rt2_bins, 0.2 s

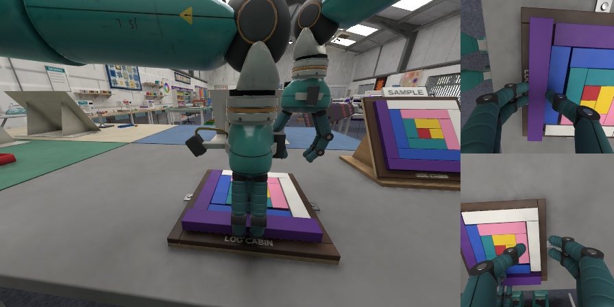R 536 -98 107, 0 0 -100, 0 -100 0, 36, tips 0 -27 145, 12 26 146, -12 25 146. L 395 5 46, 1 -1 -100, 100 0 1, 25, tips 0 21 146, 12 -21 146, -12 -20 147. Base. Camera 201 11 218, 94 11 -33, 11 -99 0

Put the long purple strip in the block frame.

0 128 128 128 128 128 128 183 128 128 128 128 128 128 128 128 128 130 128 128 128 128 128 235 128 128 128 128 128 128 128 128 128 128 128 128
